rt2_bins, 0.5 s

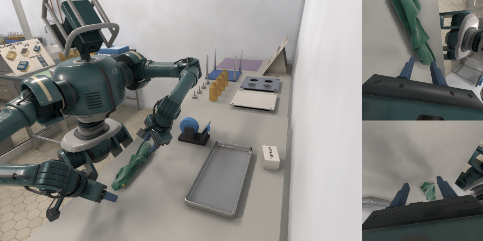R 403 -251 916, -14 55 -82, -97 -26 -1, 70. L 367 -11 952, -54 0 -84, -81 28 52, 41. Base. Camera 933 -485 1440, -57 67 -48, 77 63 -5

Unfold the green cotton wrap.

0 128 128 128 128 128 128 93 120 118 132 118 101 80 150 128 128 128
